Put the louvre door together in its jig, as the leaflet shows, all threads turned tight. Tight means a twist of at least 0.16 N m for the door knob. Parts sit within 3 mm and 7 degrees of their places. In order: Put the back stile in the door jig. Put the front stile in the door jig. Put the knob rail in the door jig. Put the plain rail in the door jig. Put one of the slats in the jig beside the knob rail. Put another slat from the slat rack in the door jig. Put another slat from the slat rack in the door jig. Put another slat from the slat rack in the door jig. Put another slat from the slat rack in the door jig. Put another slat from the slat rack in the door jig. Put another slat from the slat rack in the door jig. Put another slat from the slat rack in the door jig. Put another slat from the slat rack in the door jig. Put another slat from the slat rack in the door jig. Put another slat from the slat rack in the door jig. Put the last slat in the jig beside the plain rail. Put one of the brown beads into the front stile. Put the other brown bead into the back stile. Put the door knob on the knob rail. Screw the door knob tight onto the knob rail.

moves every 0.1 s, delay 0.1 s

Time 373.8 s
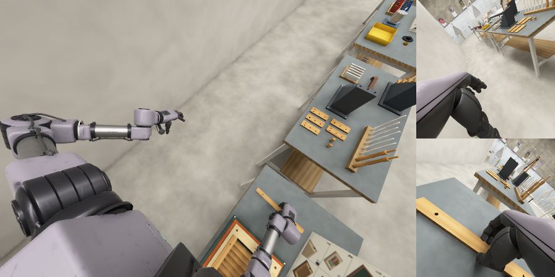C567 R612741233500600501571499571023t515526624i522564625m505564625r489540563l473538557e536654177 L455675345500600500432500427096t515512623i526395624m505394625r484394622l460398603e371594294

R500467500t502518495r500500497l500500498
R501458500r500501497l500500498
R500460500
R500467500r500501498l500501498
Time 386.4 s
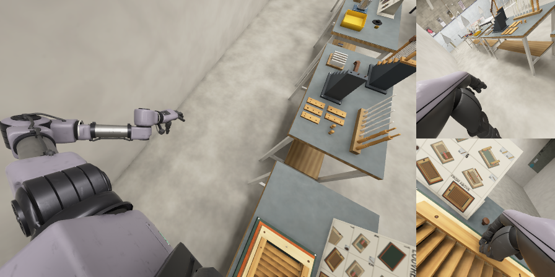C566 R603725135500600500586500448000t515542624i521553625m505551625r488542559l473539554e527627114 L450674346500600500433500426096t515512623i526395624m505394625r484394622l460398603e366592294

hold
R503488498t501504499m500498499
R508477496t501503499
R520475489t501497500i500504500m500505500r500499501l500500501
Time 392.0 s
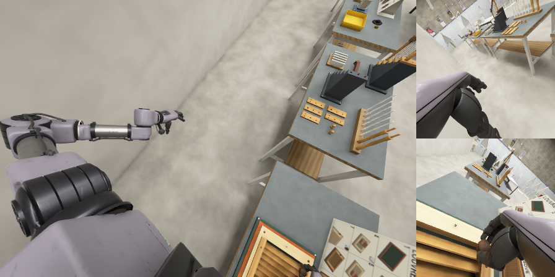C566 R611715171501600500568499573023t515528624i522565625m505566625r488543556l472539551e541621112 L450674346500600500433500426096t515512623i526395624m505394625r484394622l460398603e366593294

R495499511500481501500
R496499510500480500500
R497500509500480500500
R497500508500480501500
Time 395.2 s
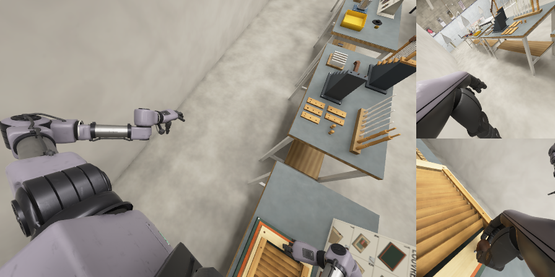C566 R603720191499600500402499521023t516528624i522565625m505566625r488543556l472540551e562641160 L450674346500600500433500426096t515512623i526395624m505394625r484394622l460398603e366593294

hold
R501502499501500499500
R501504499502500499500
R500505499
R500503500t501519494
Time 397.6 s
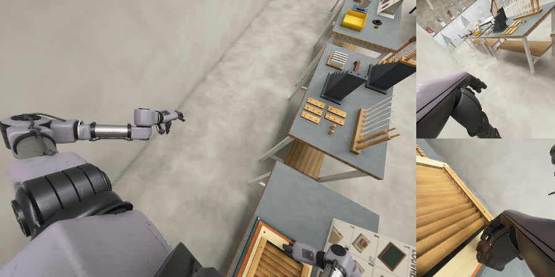C566 R604721191500600502402500521022t515528624i522565625m505566625r488543556l472540551e562641160 L450674346500600500433500426096t515512623i526395624m505394625r484394622l460398603e366593294

R500503499
R500503500
R500502501
R500502500
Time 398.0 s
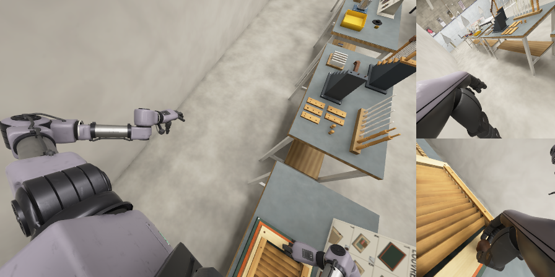C566 R604722191500600502402500521022t515528624i522565625m505566625r488543556l472540551e562641161 L450674346500600500433500426096t515512623i526395624m505394625r484394622l460398603e366593294

R500503500
R500504500
R500500500
hold
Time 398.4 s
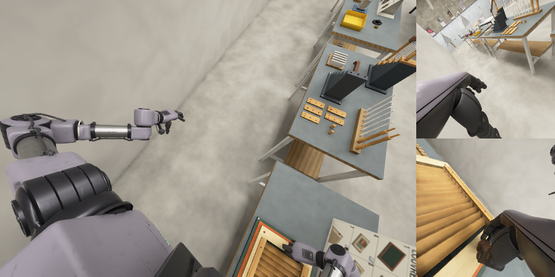C566 R604722191500600502402500521022t515528624i522565625m505566625r488543556l472540551e562641161 L450674346500600500433500426096t515512623i526395624m505394625r484394622l460398603e366593294

hold
hold
hold
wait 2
R499499501
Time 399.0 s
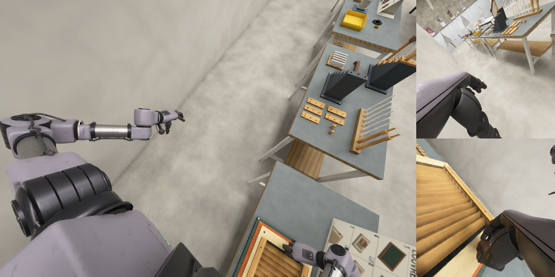C566 R604722191500600502402500521022t515528624i522565625m505566625r488543556l472540551e562641161 L450674346500600500433500426096t515512623i526395624m505394625r484394622l460398603e366593294

R499498501
R498498501
R496498501
R496500502
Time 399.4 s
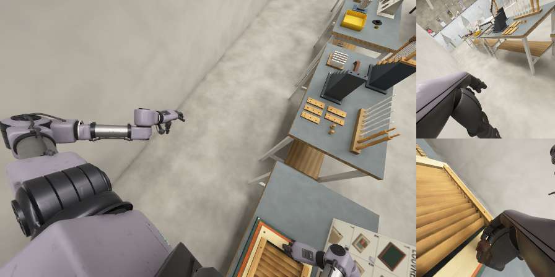C566 R604721191500600502402500521022t515528624i522565625m505566625r488543556l472540551e562641160 L450674346500600500433500426096t515512623i526395624m505394625r484394622l460398603e366593294

R499502501
R501502501
R500502500
R500502500
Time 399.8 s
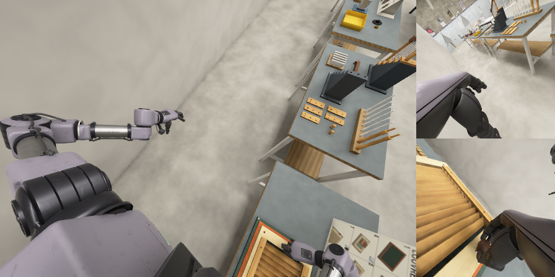C566 R603722191500600502402500521022t515528624i522565625m505566625r488543556l472540551e561641160 L450674346500600500433500426096t515512623i526395624m505394625r484394622l460398603e366593294

R500503500
hold
R500500500
hold
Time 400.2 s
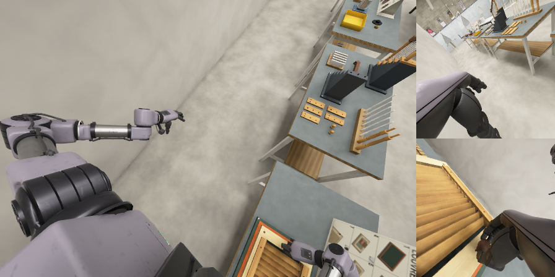C566 R603722192500600502402500521022t515529624i522565625m505566625r488543556l472540551e561641161 L450674346500600500433500426096t515512623i526395624m505394625r484394622l460398603e366593294

hold
hold
hold
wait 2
R499499500
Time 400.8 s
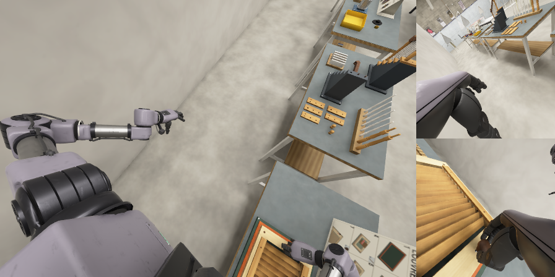C566 R603722192500600502402500521022t515528624i522565625m505566625r488543556l472540551e561641160 L450674346500600500433500426096t515512623i526395624m505394625r484394622l460398603e366593294

R499498500
R501498499500500501500
R503498499
R503499500
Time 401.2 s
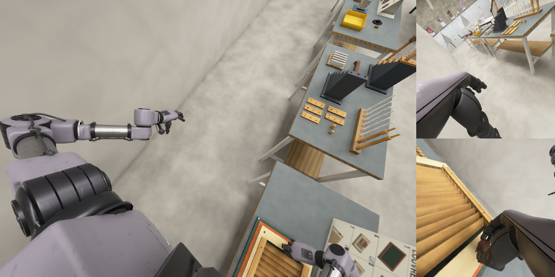C566 R603721191500600502402499521022t515528624i522565625m505566625r488543556l472540551e561641160 L450674346500600500433500426096t515512623i526395624m505394625r484394622l460398603e366593294

R501502500
R500503500
R500502500
R500502500
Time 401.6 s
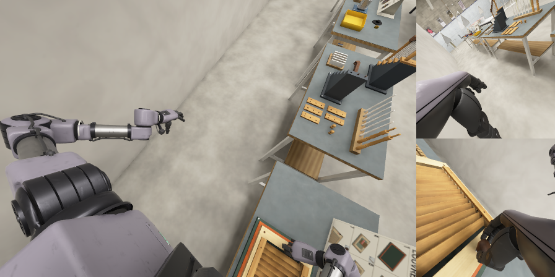C566 R604722191499600502402499521022t515528624i522565625m505566625r488543556l472540551e562641161 L450674346500600500433500426096t515512623i526395624m505394625r484394622l460398603e366593294

R500503500
R500503500
R500502500
R501502500
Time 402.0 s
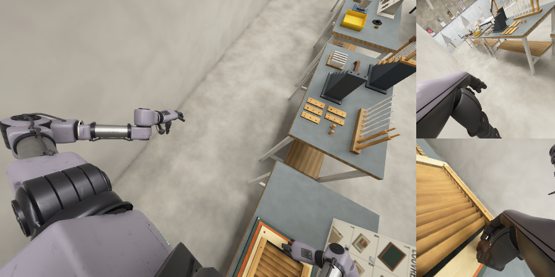C566 R604723191499600502402499521022t515528624i522565625m505566625r488543556l472540551e562641162 L450674346500600500433500426096t515512623i526395624m505394625r484394622l460398603e366593294

R501503500
R500502501
R500501501
hold
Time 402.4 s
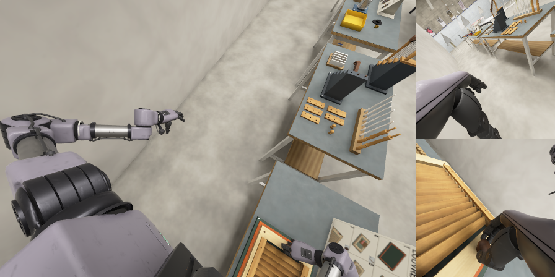C566 R604724191499600501402499521022t515529624i522565625m505566625r488543556l472540551e563641163 L450674346500600500433500426096t515512623i526395624m505394625r484394622l460398603e366593294

hold
R500501501500516500500t501519494i499489497m500490497
R500501501500533500500t501520494i499488497m500489497
R500501500500544500500m500489496
R500501500501551500500
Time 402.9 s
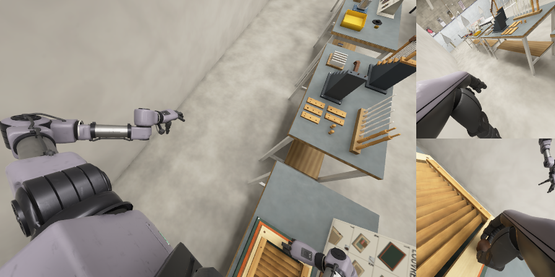C566 R604724191500600501410499543022t515529624i522566625m505566625r488543556l472540551e562640157 L450674346500600500433500426096t515512623i526395624m505394625r484394622l460398603e366593294

R501502500501554500500
R501502500501555501500
R501502500501554501500
R501502500500554500500
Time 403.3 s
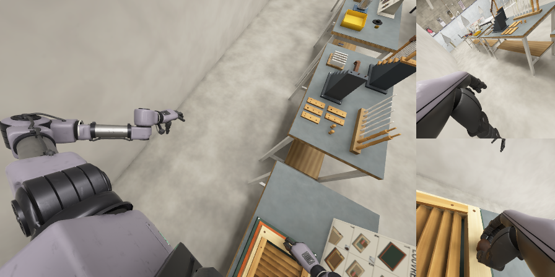C566 R603724191499600501466499594022t515529624i522565626m505566625r488543556l472540551e555635135 L450674346500600500433500426096t515512623i526395624m505394625r484394622l460398603e366592294

R501502500500551499500
R501502500501546499500
R501502499501542500500
R501502500500541500500
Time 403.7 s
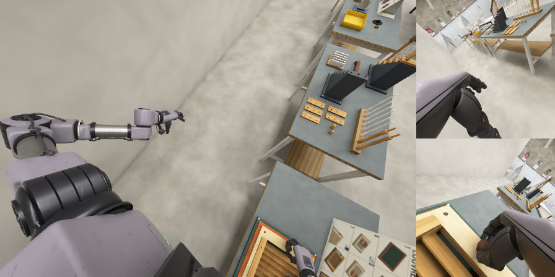C566 R603724191499600501539500592022t515528624i522565626m505566625r488543556l472540551e540635126 L450674346500600500433500426096t515512623i526395624m505394625r484394622l460398603e366593294

R501501500500541499500
R500502500500542499500
R500502500500544500500
R500502500499546500500
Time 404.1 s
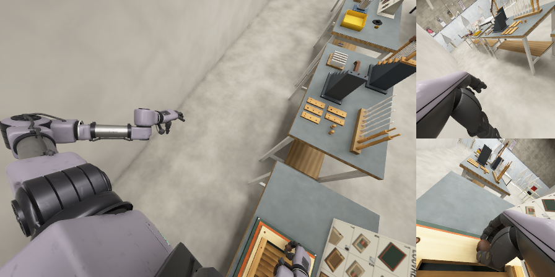C566 R603724192499600502585500553022t515528624i522565625m505566625r488543556l472540551e525642133 L450674346500600500433500426096t515512623i526395624m505394625r484394622l460398603e366593294

R500502499499550500500
R500502499499554500500
R500502499499555501500t502522493m500490497
R500502499499555501500
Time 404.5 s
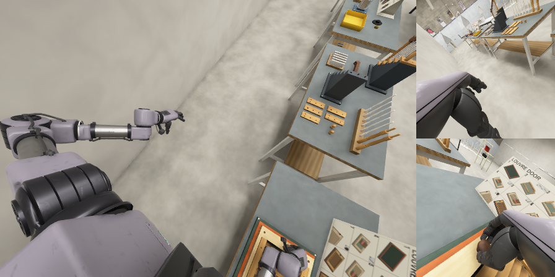C567 R604724191500600502598501482022t514528624i522565625m505566625r488543556l472540551e519649147 L452674346500600500433500426096t515512623i526395624m505394625r484394622l460398603e368592294

R500502499499556501500
R499502499499555501500
R499502499499555501500
R499502499499556502500
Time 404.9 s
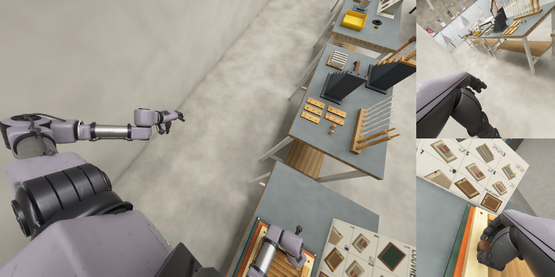C567 R605724191500600503554502416022t514528624i522565625m505566625r488543556l472540551e526653166 L452674346500600500433500426096t515512623i526395624m505394625r484394622l460398603e368592294

R499502500500556502500
R499502500500553502500
R499502500500546502500
R499502500500536502500t502513497i500493498m500493498
